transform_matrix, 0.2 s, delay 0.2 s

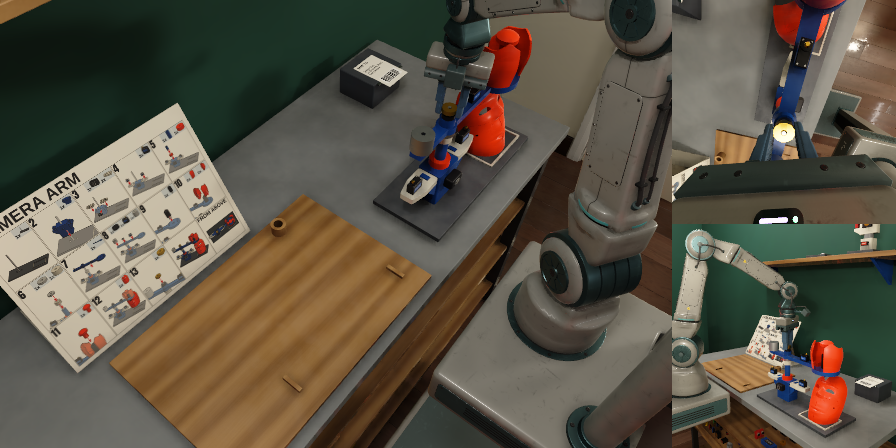R 412 -179 245, 1 1 -100, -94 -33 -1, 28. Base. Camera 50 613 946, 39 -49 -78, -78 -63 0
matrix: 0.327 -0.945 0.013 0.412 -0.945 -0.327 0.007 -0.179 -0.003 -0.014 -1.000 0.245; gripper: 0.028
base: 0.000 0.000 0.000

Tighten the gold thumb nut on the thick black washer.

matrix: 0.026 -1.000 0.014 0.412 -1.000 -0.026 0.006 -0.180 -0.005 -0.014 -1.000 0.245; gripper: 0.000
